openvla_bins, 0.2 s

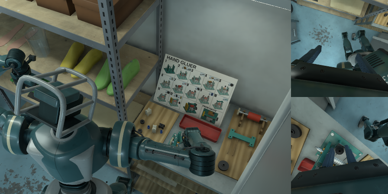R 211 292 1455, 2 62 79, -93 30 -21, 33. L -492 -18 1287, 2 62 78, 88 36 -31, 110. Base. Camera 1421, -2 -62 -79

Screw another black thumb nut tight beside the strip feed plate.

128 128 128 126 78 64 77 128 128 128 128 128 128 255 128 128 128
